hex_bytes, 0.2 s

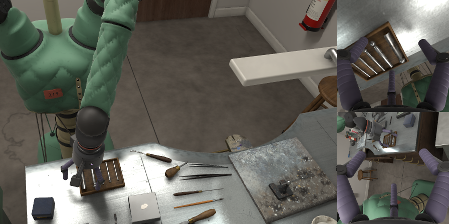R -445 643 611, 75 49 -44, -62 29 -73, 102. L -151 849 496, -14 99 -5, -94 -15 -30, 98. Camera 873, 8 74 67, 99 -11 0

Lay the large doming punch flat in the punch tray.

80080080080080080000180080080080080080009D
